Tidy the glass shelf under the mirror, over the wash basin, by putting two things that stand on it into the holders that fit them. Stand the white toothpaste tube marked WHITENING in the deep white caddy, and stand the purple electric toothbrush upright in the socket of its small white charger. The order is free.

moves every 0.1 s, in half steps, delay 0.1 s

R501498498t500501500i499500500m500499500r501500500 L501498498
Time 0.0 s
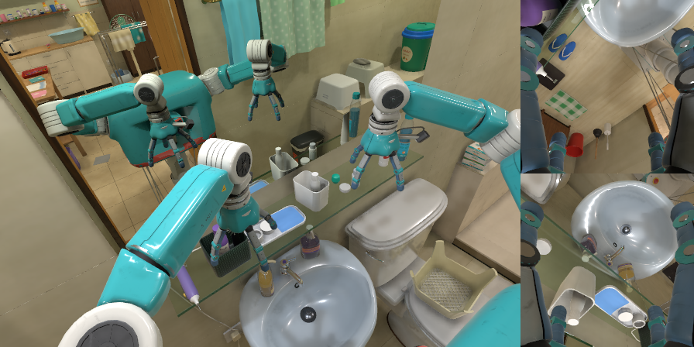C538 R558622392500600499416500445126t500427623i572500623m500572623r428500623e623596379 L476621344501600500583499556126t500573623i573500623m500427623r427500623e450581278

R508496506504494493500t500509500i491500500m500491500r509500500e497488496 L501496498
R517494520509484482500t500512500i488500500m500488500r512500500e493472492
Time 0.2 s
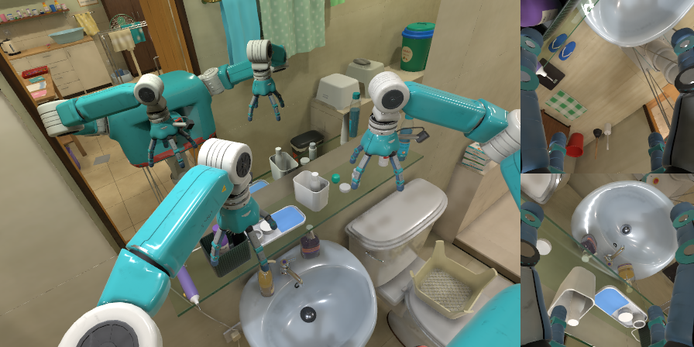C538 R558622393502600500417502444126t500430624i569500624m500569624r431500624e623595379 L476621345501600500583499556126t500573623i573500623m500427623r427500623e450581278

R524494533515472472500t500511499i489500499m500489499r511500499e486458488
R526496541518464462500t500508499i490500499m500490499r510500499e478452486
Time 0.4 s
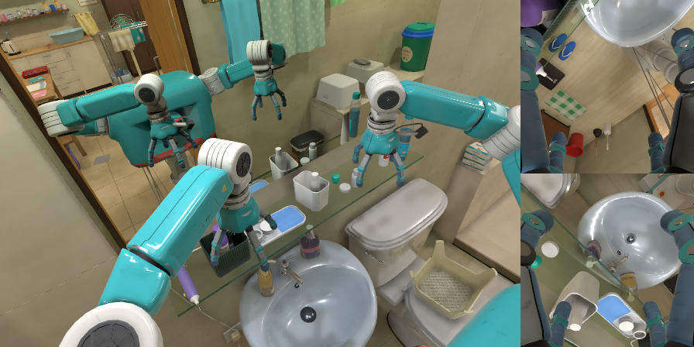C538 R561622397512599506424513436108t500439623i561500623m500561623r439500623e622590378 L476621345501600500583499556126t500573623i573500623m500427623r427500623e450581278

R526500545521460455500t500506500i489500500m500489500r511500500e473452483
R524504549524458454500t500505500i488500500m500488500r512500500e473454482
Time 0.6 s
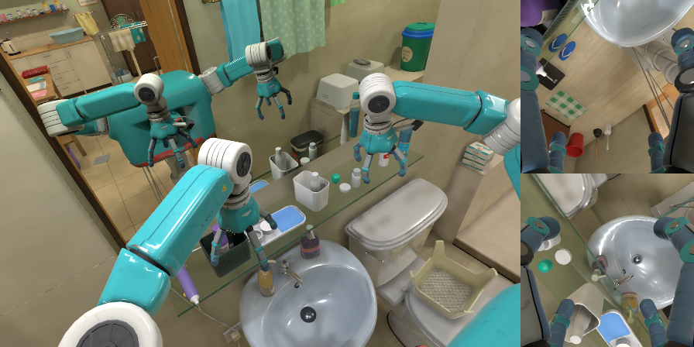C538 R564622402526595517438530427098t500443623i555500623m500555623r445500623e619585376 L477621344501600500583499556126t500573623i573500623m500427623r427500623e450581278

R522506548523456456500t500505500i488500500m500488500r512500500e479458480
R524506549523456456500t500506500i495500500m500495500r505500500e482458479
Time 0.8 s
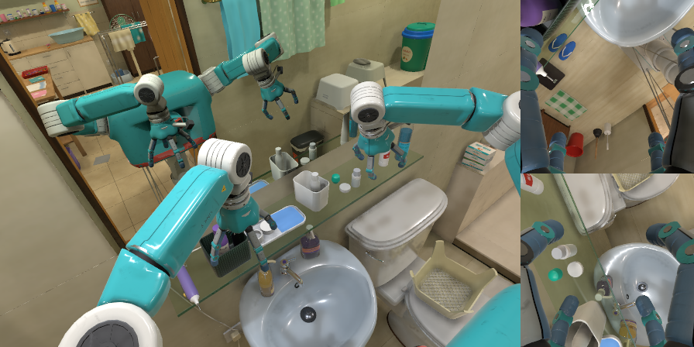C538 R567623408538588530457545422088t500447623i547500623m500547623r453500623e616581374 L476621345501600500583499556126t500573623i573500623m500427623r427500623e450581278

R527506548524458454500t500508500i495500500m500495500r505500500e483460480
R527506548523458456500t500509500i496500500m500496500r504500500e487466482
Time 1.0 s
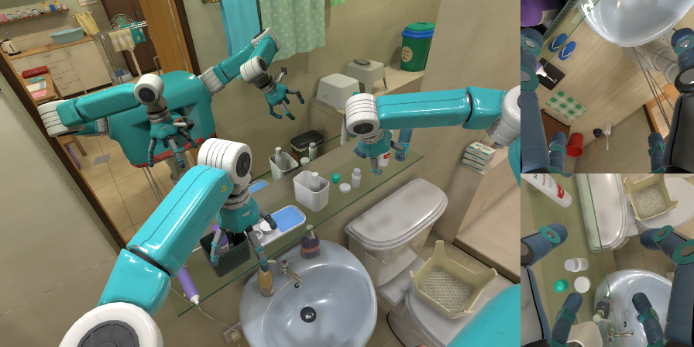C538 R570624414546577544479558421081t500451623i545500623m500545623r455500623e615576372 L477621344501600500583499556126t500573623i573500623m500427623r427500623e450581278

R526508550521458455500t500498500i497500500m500497500r503500500e495482488
R526510550521458455500t500507499i483500497m500483497r517500497e503500499
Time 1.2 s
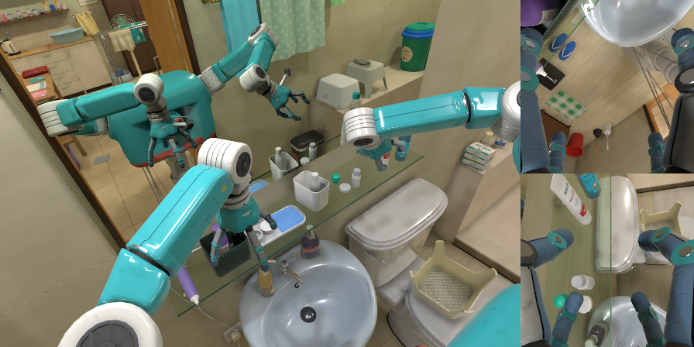C538 R572625420550565558502566425075t500454623i542500623m500542623r458500623e614574370 L476621344501600500583499556126t500573623i573500623m500427623r427500623e450581278

R528510551523458456500t500505500i499500500m500499500r501500500e512506504
R529510549523458456500t500511499i490500498m500490498r510500498e520510506
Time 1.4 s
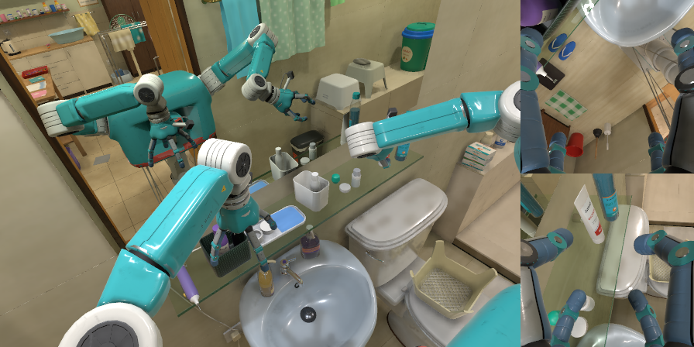C538 R575626426550551571525570433064t500458623i535500622m500535622r465500622e615575371 L476621345501600500583499556126t500573623i573500623m500427623r427500623e450581278

R528508546520464461500t500501500i507500501m500507501r493500501e525516508
R524510544515472472500
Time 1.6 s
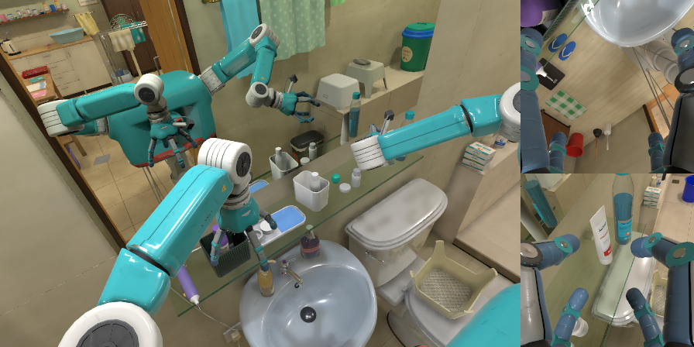C538 R578627432546537581545569443060t500462622i534500622m500534622r466500622e617576372 L476621344501600500583499556126t500573623i573500623m500427623r427500623e450581278

R517506532508484484500i507500501m500507501r493500501
R508500511504494493500
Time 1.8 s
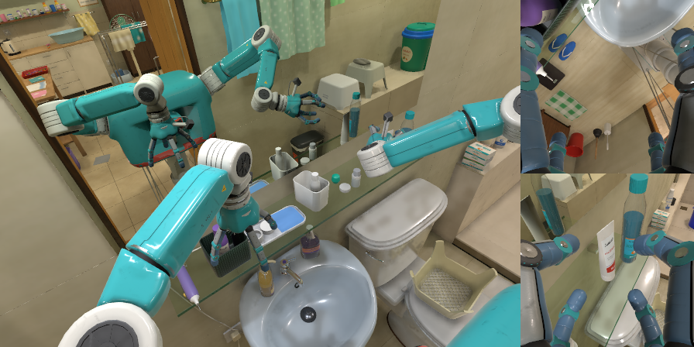C538 R580628436542532585553567449068t500459623i540500623m500540623r460500623e619578372 L477621345501600500583499556126t500573623i573500623m500427623r427500623e450581278

Rr499500500
hold
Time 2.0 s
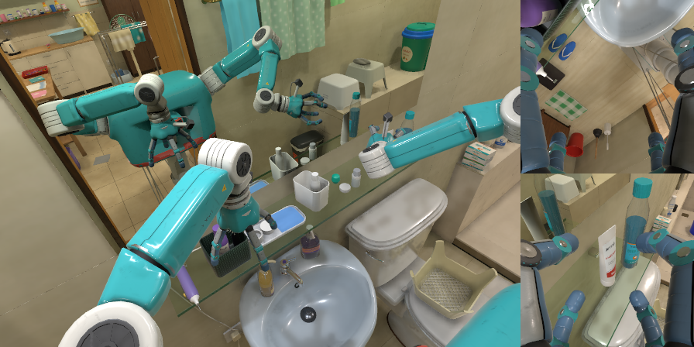C538 R580628436542531585554567449069t500459623i541500623m500541623r459500623e619578372 L476621345501600500583499556126t500573623i573500623m500427623r427500623e450581278

R501496498
hold
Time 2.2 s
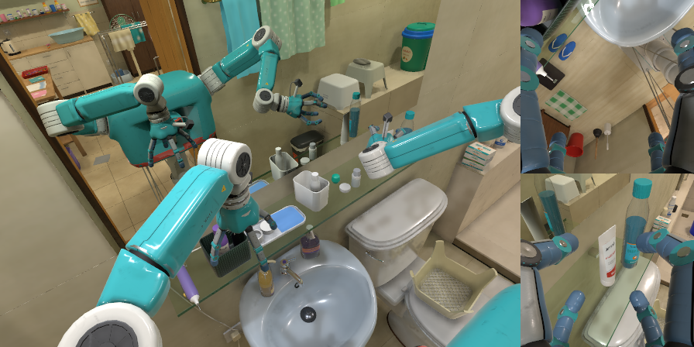C538 R580628436542531585554567449069t500459623i541500623m500541623r459500623e619578372 L476621344501600500583499556126t500573623i573500623m500427623r427500623e450581278

R503498504499500502500i499500500m500499500r501500500
R512506520495500504500t500505500i492500499m500492499r508500499
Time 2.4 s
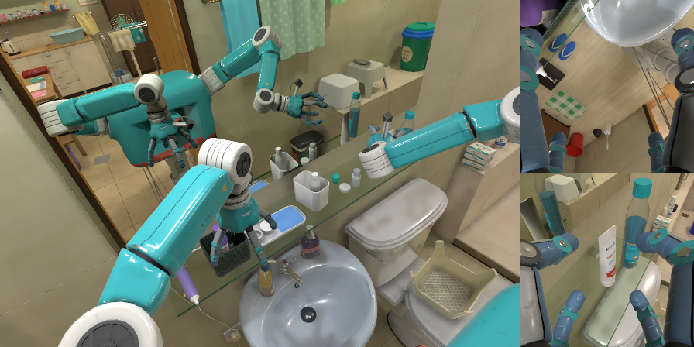C538 R580629437542532585554567449068t500459623i541500623m500541623r459500623e619578372 L476621344501600500583499556126t500573623i573500623m500427623r427500623e450581278

R525516542490500506500t500503500i497500500m500497500r503500500
R536526561486500506500t500507500i491500499m500491499r509500499
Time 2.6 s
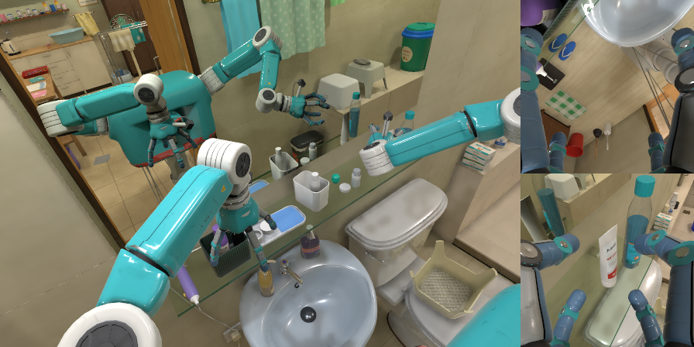C538 R582630441541535584552566447062t500462623i537500623m500537623r463500623e621579373 L476621344501600500583499556126t500573623i573500623m500427623r427500623e450581278

R536528569485498508500t500500501i502500500m500502500r498500500
R531524557490498506500
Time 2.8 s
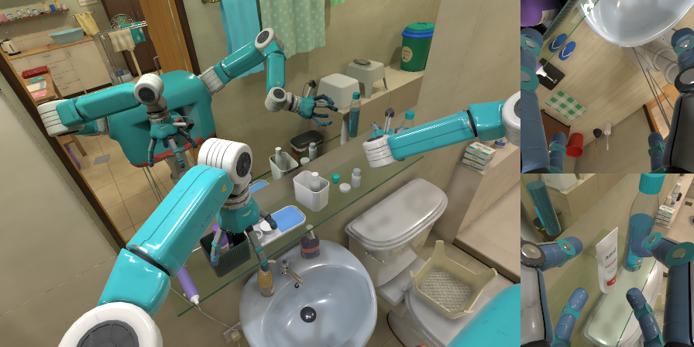C538 R587635451540542582550564442059t500464623i536500622m500535622r465500622e623582374 L476621345501600500583499556126t500573623i573500623m500427623r427500623e450581278

R525518542494500503500t500504500i497500501m500497501r503500501
R519514533t500505499i494500500m500494500r506500500
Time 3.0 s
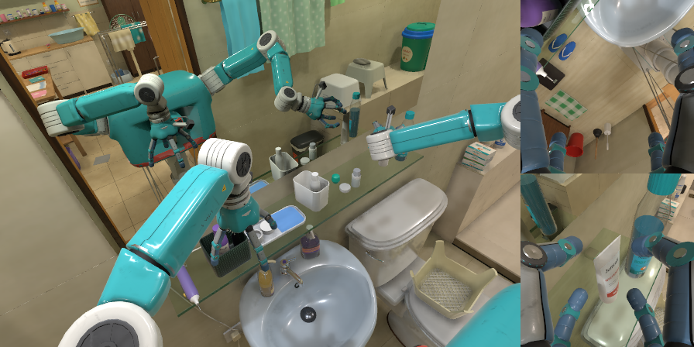C538 R589637454540544581550564441060t500464624i537500623m500537623r463500623e624584375 L476621345501600500583499556126t500573623i573500623m500427623r427500623e450581278

R514510525t500510497i486500497m500486497r514500497
R507504513t500501500i498500500m500498500r502500500
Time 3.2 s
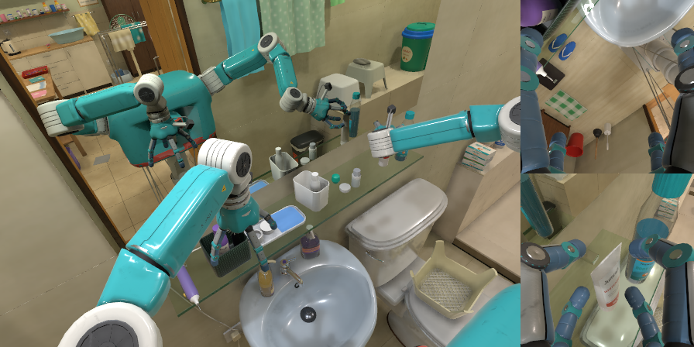C538 R590638457540544581550563441048t500469622i530500622m500530622r470500622e624586376 L476621344501600500583499556126t500573623i573500623m500427623r427500623e450581278

Rt500507499i492500498m500492498r508500498
Rt500498502i504500502m500504502r496500502
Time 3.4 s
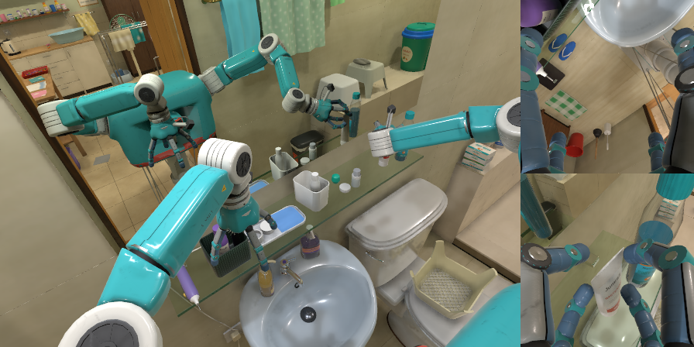C538 R590639458540544581550563441044t500471622i528500622m500528622r472500622e624586376 L476621345501600500583499556126t500573623i573500623m500427623r427500623e450581278

Rt500502501i498500501m500498501r502500501
Rt500503501i498500501m500498501r502500501
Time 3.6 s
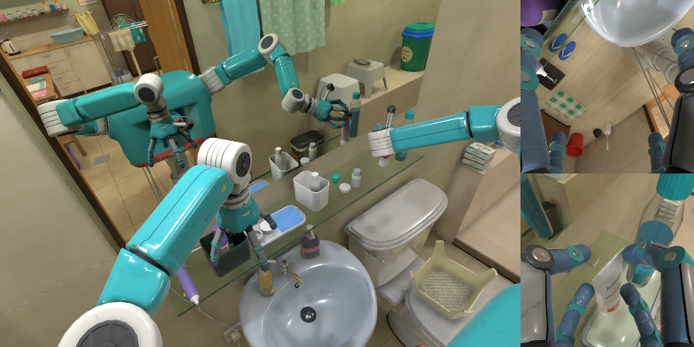C538 R590639457540544581550563441044t500471623i528500623m500528623r472500623e624586376 L476621344501600500583499556126t500573623i573500623m500427623r427500623e450581278

Rt500505500i496500500m500496500r504500500
Rt500505500i496500500m500496500r505500500
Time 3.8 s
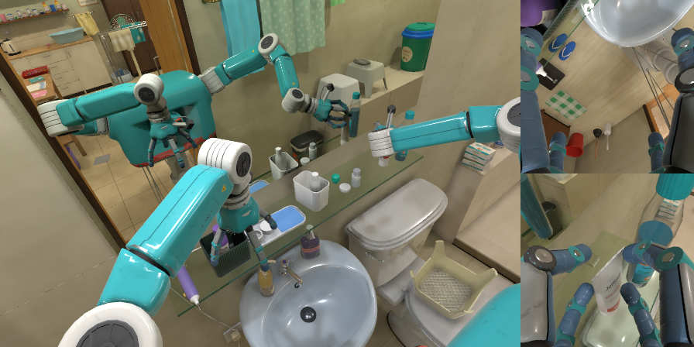C538 R590639458540544581550563441038t500474623i526500623m500526623r474500623e624586376 L476621345501600500583499556126t500573623i573500623m500427623r427500623e450581278

Rt500505500i496500500m500496500r505500500
Rt500505500i496500500m500496500r505500500
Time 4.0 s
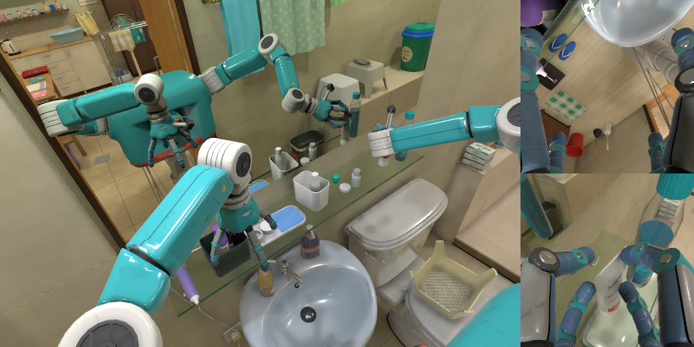C538 R590639457540544581550563441032t500478623i523500623m500523623r477500623e624586376 L476621344501600500583499556126t500573623i573500623m500427623r427500623e450581278

Rt500505500i495500500m500496500r505500500
Rt500505500i495500500m500496500r505500500
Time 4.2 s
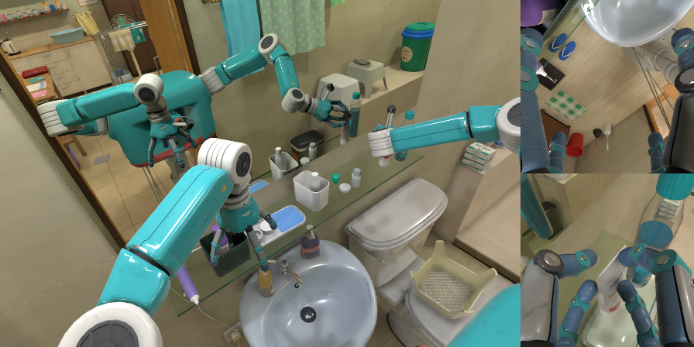C538 R590639457540544581550563441026t500481623i521500623m500521623r480500623e624586376 L476621344501600500583499556126t500573623i573500623m500427623r427500623e450581278

Rt500505500i495500500m500496500r505500500
Rt500505500i495500500m500495500r505500500
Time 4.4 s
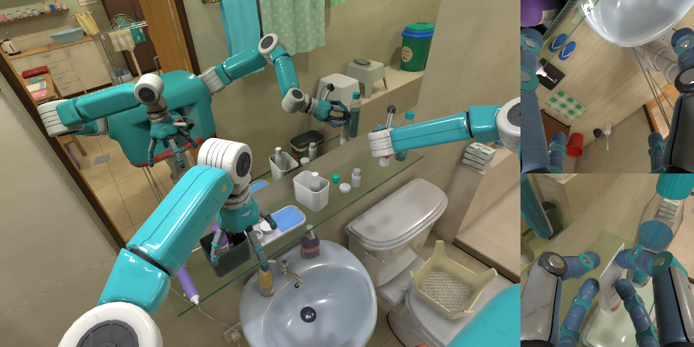C538 R590639457540544581550563441022t500484623i519500623m500519623r482500623e624586376 L476621345501600500583499556126t500573623i573500623m500427623r427500623e450581278

Rt500505500i495500500m500495500r506500500
Rt500505500i495500500m500495500r506500500
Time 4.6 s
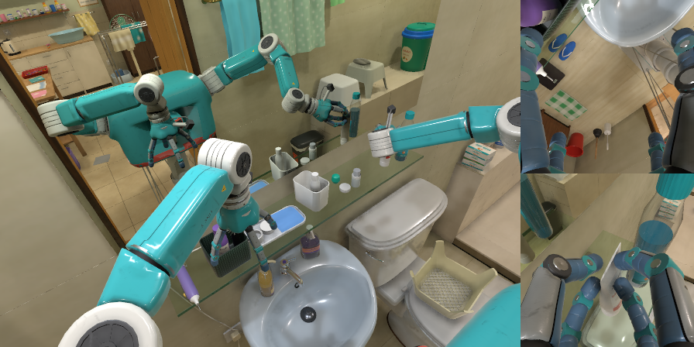C538 R590639457540544581550563441016t500487623i516500623m500516623r484500624e624586376 L476621344501600500583499556126t500573623i573500623m500427623r427500623e450581278

Rt500505500i495500500m500495500r506500500
Rt500505500i494500500m500497500r507500499
